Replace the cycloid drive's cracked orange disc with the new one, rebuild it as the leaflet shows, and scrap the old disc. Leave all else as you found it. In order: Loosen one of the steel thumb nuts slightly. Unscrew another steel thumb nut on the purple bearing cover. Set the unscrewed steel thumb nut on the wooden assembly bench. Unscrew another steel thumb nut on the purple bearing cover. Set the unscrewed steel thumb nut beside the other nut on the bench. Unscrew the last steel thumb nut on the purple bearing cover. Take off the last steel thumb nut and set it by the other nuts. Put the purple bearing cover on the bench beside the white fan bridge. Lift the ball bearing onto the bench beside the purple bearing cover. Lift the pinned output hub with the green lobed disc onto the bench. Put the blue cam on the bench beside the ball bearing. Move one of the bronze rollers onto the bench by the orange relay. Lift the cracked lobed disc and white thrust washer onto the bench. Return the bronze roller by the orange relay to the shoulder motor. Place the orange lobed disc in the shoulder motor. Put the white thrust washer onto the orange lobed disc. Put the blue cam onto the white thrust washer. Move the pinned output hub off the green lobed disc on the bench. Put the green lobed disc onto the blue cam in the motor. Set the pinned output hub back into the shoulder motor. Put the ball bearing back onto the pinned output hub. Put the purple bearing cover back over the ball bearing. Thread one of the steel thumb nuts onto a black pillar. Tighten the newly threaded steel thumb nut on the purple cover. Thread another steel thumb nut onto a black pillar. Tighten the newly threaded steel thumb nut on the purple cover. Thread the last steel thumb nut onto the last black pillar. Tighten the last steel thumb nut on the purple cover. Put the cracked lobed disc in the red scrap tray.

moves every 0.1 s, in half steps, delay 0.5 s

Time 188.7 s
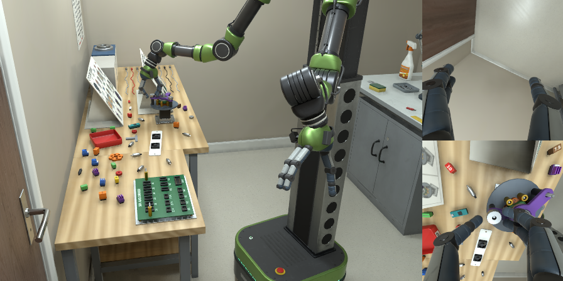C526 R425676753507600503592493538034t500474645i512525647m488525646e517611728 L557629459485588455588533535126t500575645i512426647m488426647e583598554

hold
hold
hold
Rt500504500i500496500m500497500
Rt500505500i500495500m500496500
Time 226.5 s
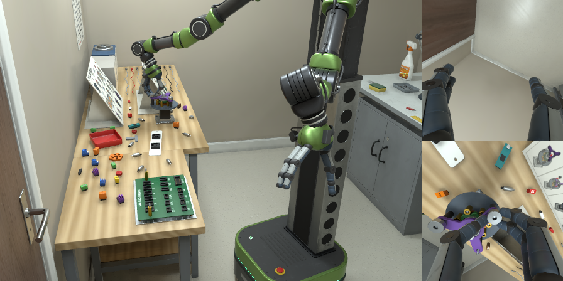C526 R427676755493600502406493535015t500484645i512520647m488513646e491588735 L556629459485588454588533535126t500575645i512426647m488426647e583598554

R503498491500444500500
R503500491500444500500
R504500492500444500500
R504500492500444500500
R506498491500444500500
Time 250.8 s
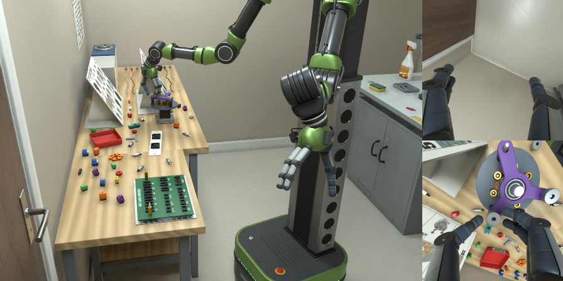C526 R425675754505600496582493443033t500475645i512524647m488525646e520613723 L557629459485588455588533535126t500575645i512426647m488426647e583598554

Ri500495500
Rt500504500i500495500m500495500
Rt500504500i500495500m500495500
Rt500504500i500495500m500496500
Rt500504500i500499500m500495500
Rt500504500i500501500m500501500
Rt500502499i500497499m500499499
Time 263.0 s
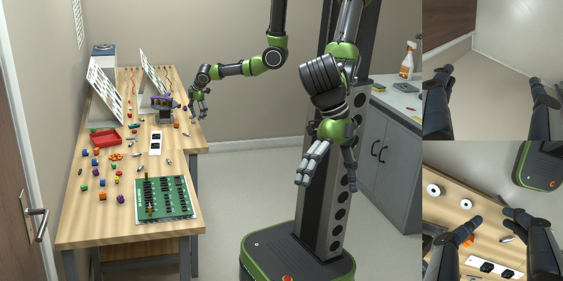C526 R485697731505600495569493428034t500474645i512525647m488525647e570611698 L564618443485588455587533535126t500575645i512426647m488426647e589587541

hold
hold
hold
hold
hold
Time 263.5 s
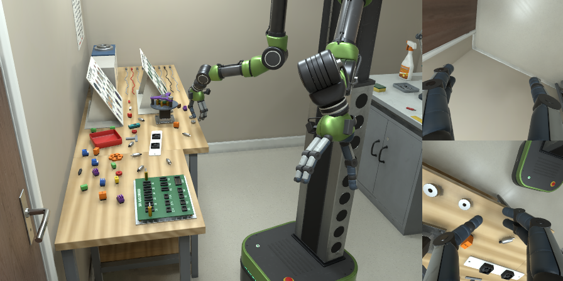C526 R484698733505600494569492428034t500474645i512525647m488525647e570612695 L563616445485587454588533535126t500575645i512426647m488426647e590587539

hold
hold
R503492501500502500500
R502486499500504500500
R500476500500508500500
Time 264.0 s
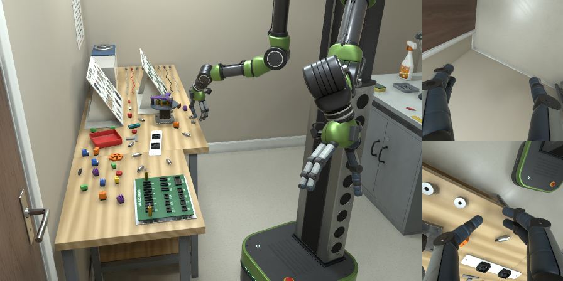C526 R485697731505600495569493428034t500474645i512525647m488525647e571611695 L565618442485588455587533535126t500575645i512426647m488426647e591587538

R498468504500512500500
R497458507500516500500
R497448509500518500500
R495438511500524500500
R495430511500528500500
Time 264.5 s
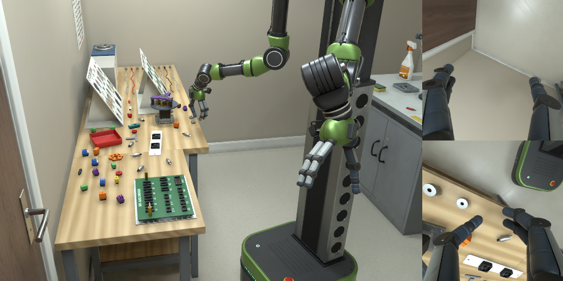C526 R485696731505600495568493427034t500474645i512525647m488525647e571611695 L564618443485588455588533535126t500575645i512426647m488426647e590587538

R492424513500530500500
R489424512500532500500
R485432513500534500500
R482444513500536500500
R479460512500536500500
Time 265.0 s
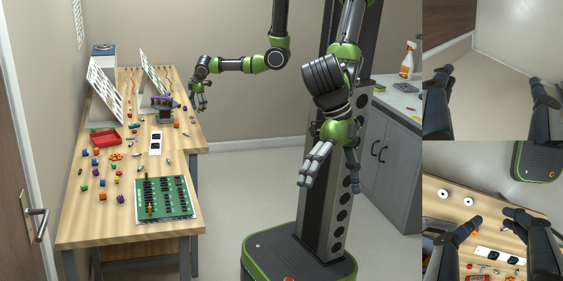C526 R484685733504600494556493418034t500474645i512525647m488525647e572611695 L564618443485588455588533535126t500575645i512426647m488426647e590587538

R475470513499536498500
R472484512499538498500
R469492512499538498500
R467498513500538500500
R467500513500536500500
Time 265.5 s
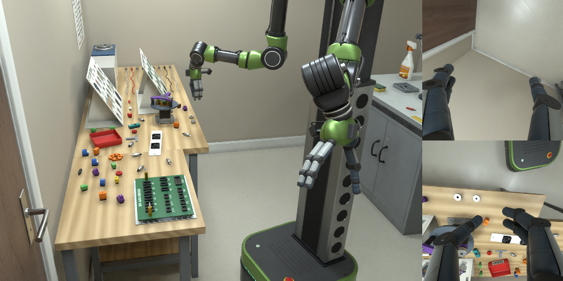C526 R481670735502600494533494406034t500474645i512525647m488525647e569612696 L564618443485588455588533535126t500575645i512426647m488426647e590587538

R467502516500536500500
R467502516500538500500
R466502514500538500500
R466502514500538500500
R466502514500538500500
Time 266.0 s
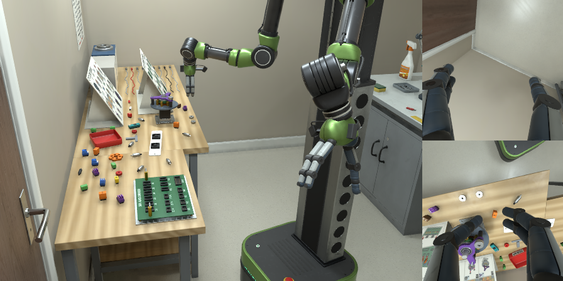C526 R474667737500600493505493400034t500474645i512525647m488525647e559611699 L564618443485588455588533535126t500575645i512426647m488426647e590587538

R467502516500538500500
R469502514500536500500
R467502513500536500500
R467502513500536500500
R466500514500538500500
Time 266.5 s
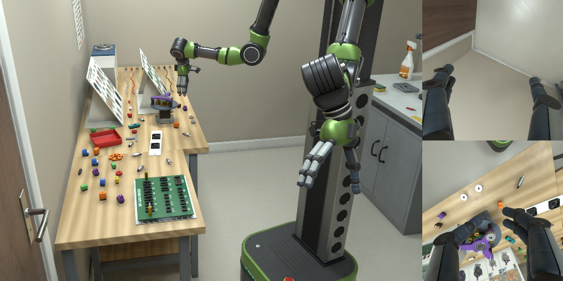C526 R466668740498600493475493403034t500474645i512525647m488525647e547609702 L564618443485588455588533535126t500575645i512426647m488426647e591587538

R467502513500536500500
R470502513500534500500
R475502510500528500500
R480500509500526500500
R483500507500520500500
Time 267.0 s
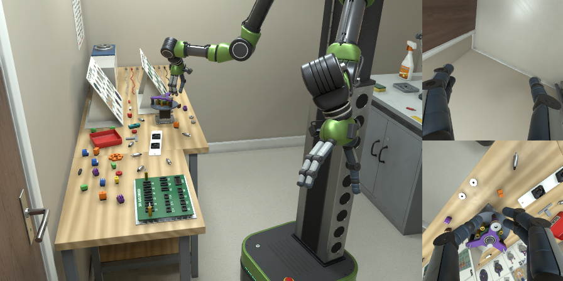C526 R458669743496600494449493414034t500474645i512525647m488525647e535605706 L564618443485588455588533535126t500575645i512426647m488426647e591587538

R486498505500516500500
R492500503500512500500
R494500502498508501500
hold
R499498503500502500500
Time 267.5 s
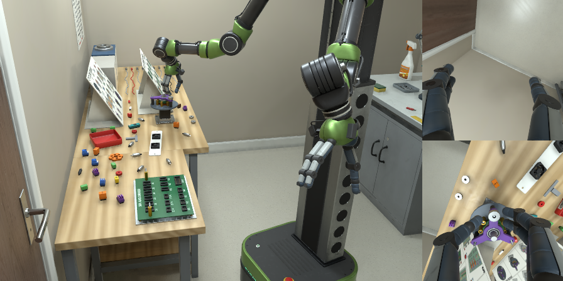C526 R452669745495600496430493429034t500474645i512525647m488525647e525600710 L564618443485588455588533535126t500575645i512426647m488426647e591587538

R501498502
hold
hold
hold
hold
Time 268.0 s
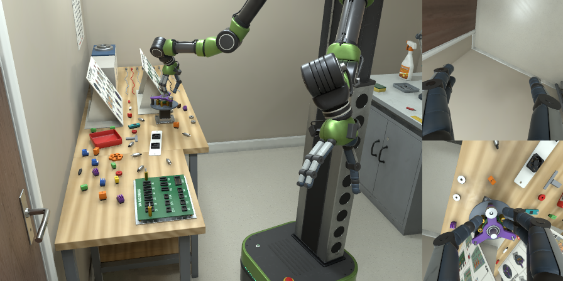C526 R450669746495600495425493434034t500474645i512525647m488525647e521597711 L564618443485588455588533535126t500575645i512426647m488426647e591587538

R504498499
hold
hold
hold
hold
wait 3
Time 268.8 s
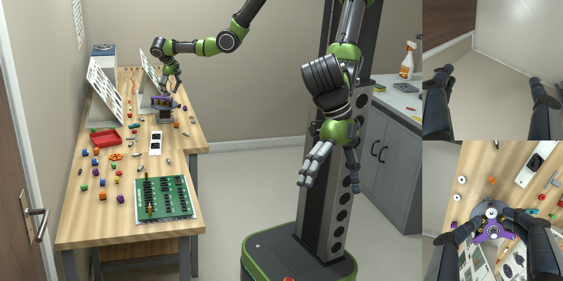C526 R450669746495600496425493435034t500474645i512525647m488525647e521597711 L564618443485588455588533535126t500575645i512426647m488426647e591587538

hold
R501502504500506500500
R502504506500514500500
R502506506500526500500
R502506503498538501500
R504508502498552501500
R503506501500562500500
R503506501500570500500
R503508498500574500500
R503508498500576500500
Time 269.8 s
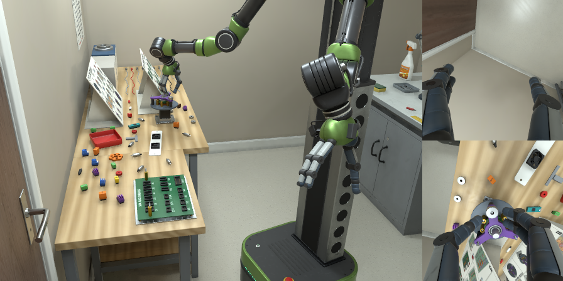C526 R450670746495600497420494441034t500474645i512525647m488525647e520597712 L564618443485588455588533535126t500575645i512426647m488426647e591587538

R503508498499578498500
R503506501498578501500
R504506499498578501500
R503506498498578501500
R502506499500578500500
